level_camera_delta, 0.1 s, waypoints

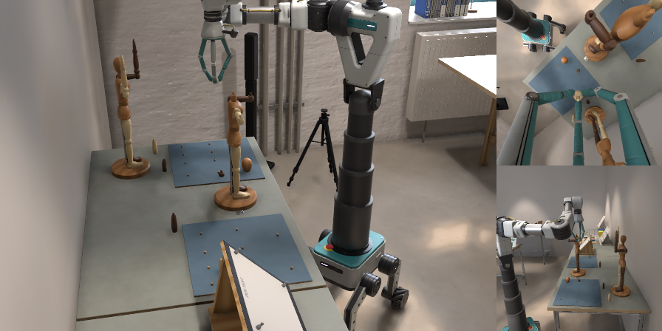R -118 670 1898, -1 100 0, -87 -1 -50, 16, tips 0 -16 199, 12 5 199, -12 5 199. Base. Camera 1050, 0 47 88, 100 0 0

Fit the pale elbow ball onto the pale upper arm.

R511472411500500499485t501514496i487489494m510492496 B500501500
